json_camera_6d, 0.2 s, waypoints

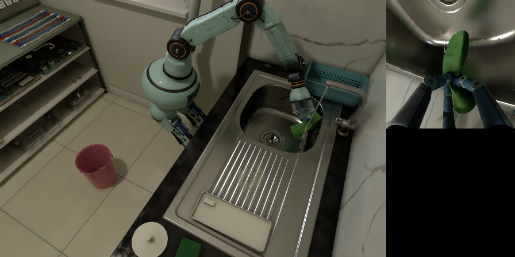R 521 -46 1197, 22 97 14, 96 -24 15, 7, tips 0 1 146, -5 15 142, -18 2 142. Base. Camera 1714, -1 -64 -77
{"arm": {"position": [0.521, -0.046, 1.197], "rotation": [-0.180, -0.096, 0.979, 0.959, -0.238, 0.153], "gripper": 0.007, "thumb": [0.000, 0.001, 0.146], "index": [-0.005, 0.015, 0.142], "middle": [-0.018, 0.002, 0.142]}, "base": [0.000, 0.000, 0.000]}

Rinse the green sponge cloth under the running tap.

{"arm": {"position": [0.521, -0.030, 1.199], "rotation": [-0.187, -0.089, 0.978, 0.955, -0.251, 0.160], "gripper": 0.015, "thumb": [0.000, 0.023, 0.130], "index": [-0.019, -0.011, 0.125], "middle": [0.001, -0.001, 0.132]}, "base": [0.000, 0.000, 0.000]}
